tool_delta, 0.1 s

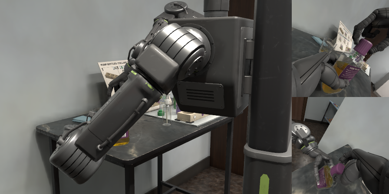R -101 239 1059, 0 100 -2, -92 1 38, 27, tips 14 20 104, 19 59 105, 5 60 104, -8 34 51, -17 33 46. L -103 336 1058, 90 22 38, 39 3 -92, 38, tips 13 -14 105, 18 -65 106, 4 -65 105, -11 -64 102, -24 -61 91. Base. Camera 397, 0 20 98, 100 1 0

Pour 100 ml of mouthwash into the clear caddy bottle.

R499499499500500438485t500511497i500495499m500495499r500500498l500499499 L500500500500500500484t507446467i499533488m500518494r501508499l501504500 B500500500
